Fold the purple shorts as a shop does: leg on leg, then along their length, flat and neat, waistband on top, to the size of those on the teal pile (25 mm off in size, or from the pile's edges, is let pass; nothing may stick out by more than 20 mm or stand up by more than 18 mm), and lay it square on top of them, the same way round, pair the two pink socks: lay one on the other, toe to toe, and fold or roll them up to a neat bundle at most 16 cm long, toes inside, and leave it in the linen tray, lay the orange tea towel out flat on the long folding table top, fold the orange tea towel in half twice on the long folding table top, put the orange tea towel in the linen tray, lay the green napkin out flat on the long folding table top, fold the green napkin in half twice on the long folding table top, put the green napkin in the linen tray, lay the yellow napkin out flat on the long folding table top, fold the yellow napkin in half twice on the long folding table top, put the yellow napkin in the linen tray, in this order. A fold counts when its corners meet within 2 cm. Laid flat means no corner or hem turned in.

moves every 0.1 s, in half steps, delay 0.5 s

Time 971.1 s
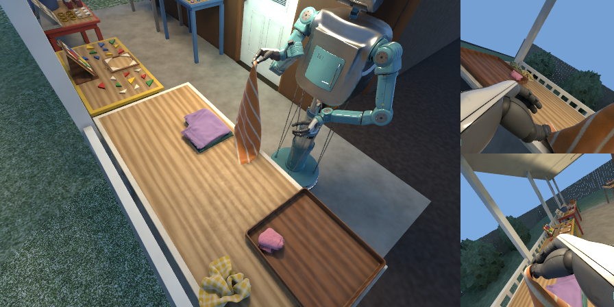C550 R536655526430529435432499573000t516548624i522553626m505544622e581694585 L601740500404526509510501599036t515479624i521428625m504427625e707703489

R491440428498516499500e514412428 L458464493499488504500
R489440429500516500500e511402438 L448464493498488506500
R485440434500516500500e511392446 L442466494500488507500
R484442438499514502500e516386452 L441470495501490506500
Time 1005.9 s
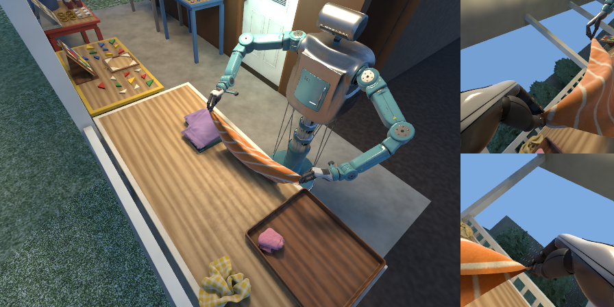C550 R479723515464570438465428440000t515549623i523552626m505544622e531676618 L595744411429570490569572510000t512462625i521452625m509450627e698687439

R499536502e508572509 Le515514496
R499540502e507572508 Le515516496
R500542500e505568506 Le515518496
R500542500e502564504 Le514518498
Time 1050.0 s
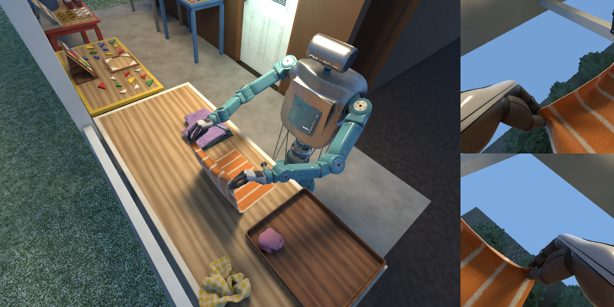C550 R458717447441555440462416461000t515537625i522552626m503551625e531722547 L507718382421555473552584518000t512462625i521452625m509450627e625721421

hold
hold
hold
hold
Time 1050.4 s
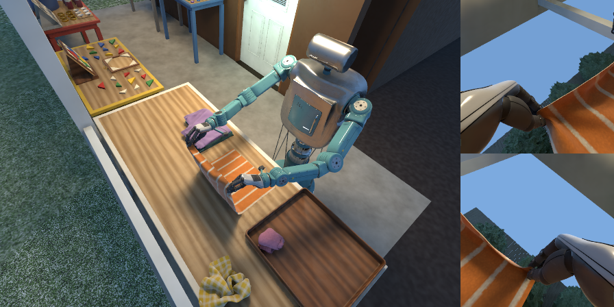C550 R457720446441554440462416461000t515537625i522552626m503551625e532722545 L506720381421554472551584518000t512462625i521452625m509450627e624720422

hold
hold
hold
hold
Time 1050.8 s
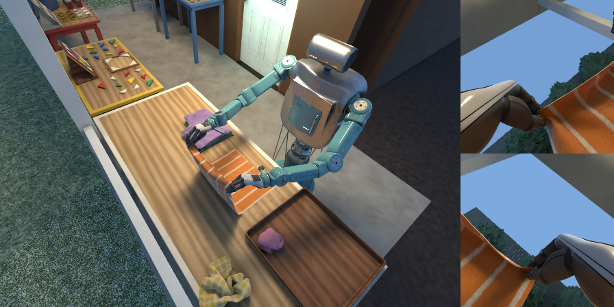C550 R457720446441554440462416461000t515537625i522552626m503551625e532722545 L506720381421554472551584518000t512462625i521452625m509450627e624720422

hold
R504512511 L507514508
R506526522502500497500 L512528517501500498500
R513540532504500495500 L520542530504500495500
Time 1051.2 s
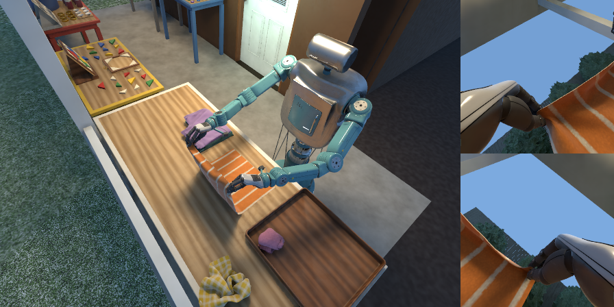C550 R457720446441554440462416461000t515537625i522552626m503551625e532722545 L506720381421554472551584518000t512462625i521452625m509450627e624720422

R520542540504500495500e497524553 L527544538504500495500
R530544543505500494500 L536542542502500494500
R537536543506500495500 L540534543503500492500
R544530541508500493500 L546528545502500491500
R549524542508500493500 L551526546502500491500
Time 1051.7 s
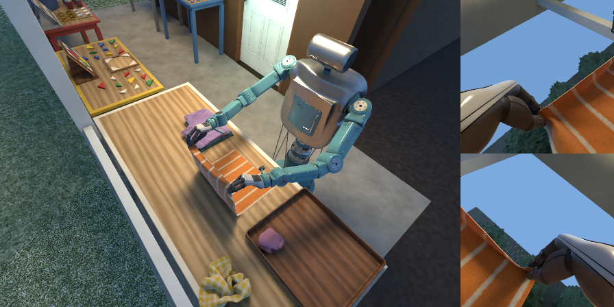C550 R458723449442555441461417460000t515537625i522552626m503551625e532726550 L508723384421555473552583519000t512462625i521452625m509450627e627725424

R551522541508500493500 L552524544503500492500
R551522541505500494500 L550524543503500492500
R551524539505500494500 L549528542503500492500
R549528537506500495500 L547534541503500492500e548528516
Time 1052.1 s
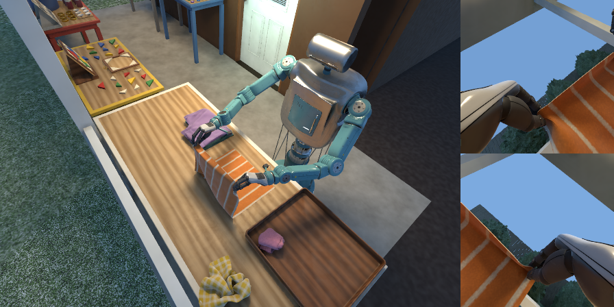C550 R465732458444560443458420457000t515537625i522552626m503551625e533731562 L515732392424560474556580521000t512461625i521452625m509450627e635737428

R548536536506500495500e513512545 L547538541503500492500
R545542537506500495500 L545538539503500492500
R543542535504500495500 L544540541502500494500
R543544535504500495500 L544544541502500494500
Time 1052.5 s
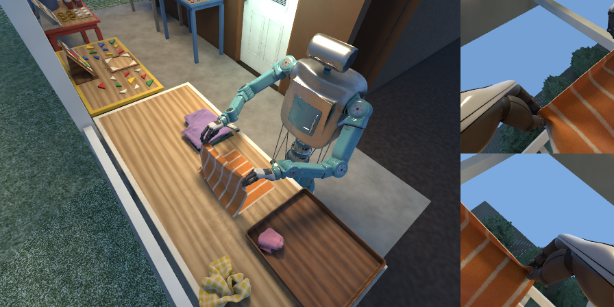C550 R476737466447565446454424454000t515537625i522552626m503551625e535734574 L526737402428565475561576522000t512461625i521452625m509450627e645745433

R541546536506500495500 L542546537503500492500
R541548536506500495500 L540546533503500492500
R539550535505500494500e521510536 L539548532503500492500
R538552533505500494500 L539548532503500492500
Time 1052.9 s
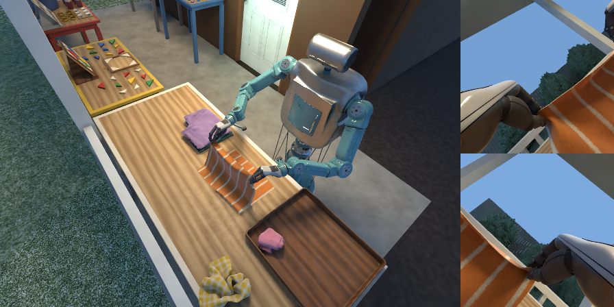C550 R486744474449569449451428451000t515537625i522552626m503551625e538737583 L536745410431569476565573524000t512461625i521452625m509449627e655750437

R536554532506500495500 L538550533503500492500
R536554529508500493500 L536552532502500491500
R536556529508500493500 L533554530503500490500
R535558527508500493500 L531554528504500491500
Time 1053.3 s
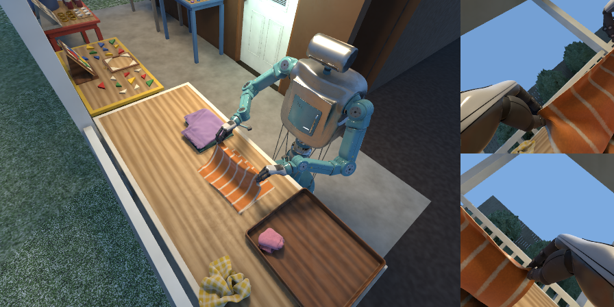C550 R495754482452573451449431449000t515537625i522552626m503551625e544740591 L546755418435573477568569525000t512461625i521452625m509449627e664754444

R535560527508500493500 L530558527504500491500
R532558527508500493500e520504520 L530558527503500490500
R523546522508500493500 L524548521502502491500
R514532515 L516534515502502494500
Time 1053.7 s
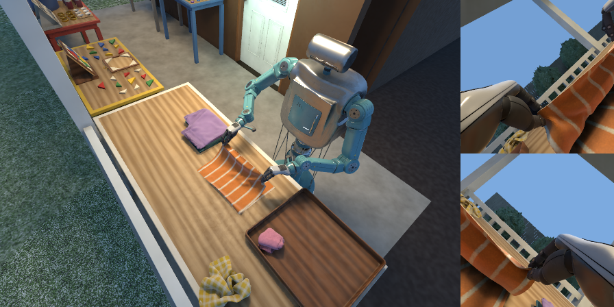C550 R502765488455577454446436446000t515537625i522552626m503551625e549743597 L554765425439577479572564526000t512461625i521452625m509449627e672757450

R508518506502500497500 L508520506502500497500
hold
R500500500
hold
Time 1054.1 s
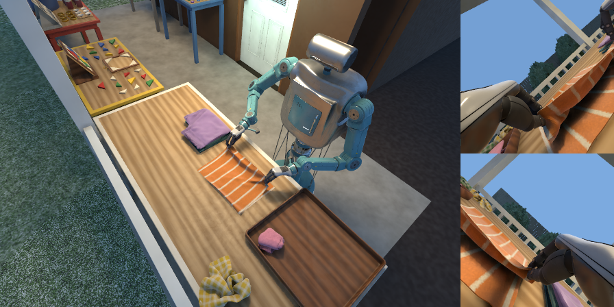C550 R510778494459581459443442442000t515537625i522552626m503551625e554744601 L560777430445581481576559528000t512461625i521452625m509449627e677757456

L500498500
hold
hold
hold
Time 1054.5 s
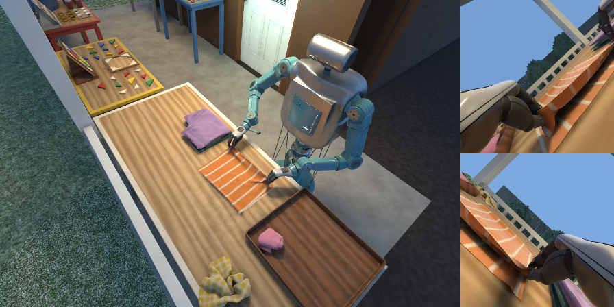C550 R511781496460583460442444441000t515537625i522552626m503551625e555744601 L562781432446582482577557528000t512461625i521452625m509449627e678757457

L502498501
hold
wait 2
R495482496499500502500 L496484495499500502500
R489462492498500503500 L492464491
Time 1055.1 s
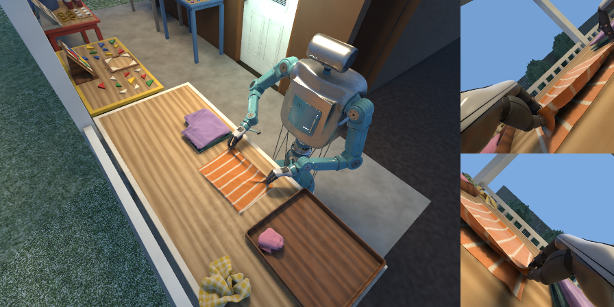C550 R511781496460583460442444441000t515537625i522552626m503551625e554744601 L562780432446582482577557528000t512461625i521452625m509449627e678757457

R481442486495500504500 L484444485498500503500
R477432480495500504500 L480434480498500506500
R472428477495500506500 L476428475497500508500
R470430477495500506500 L473428472497500508500
R468434476494500505500e464480481 L469432472497500508500
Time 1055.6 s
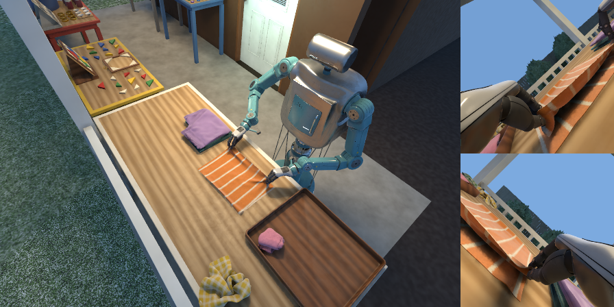C550 R510778495460582459442443442000t515537625i522552626m503551625e553744601 L561778431446582481577558528000t512461625i521452625m509449627e677757455

R466436475494500505500 L466436472497500508500
R465438473495500506500 L464438471497500508500
R462436471494500508500 L465436466496500509500
R460436467491500508500 L465434463497500510500
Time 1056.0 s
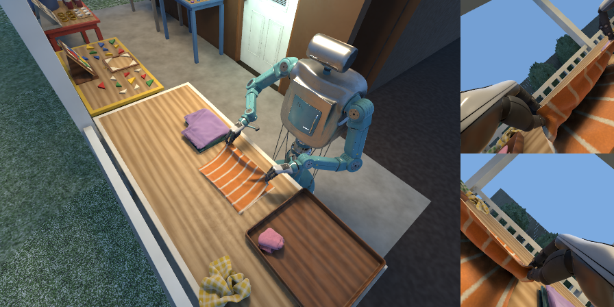C550 R505764491457579457445439444000t515537625i522552626m503551625e547741598 L557764427442579480574561527000t512461625i521452625m509449627e672756449

R456436462491500508500 L462432461497500510500
R453438462492500507500 L459438461497500510500
R452444461492500507500 L456446462496500509500e456474469
R450456460492500507500 L451458463496500509500
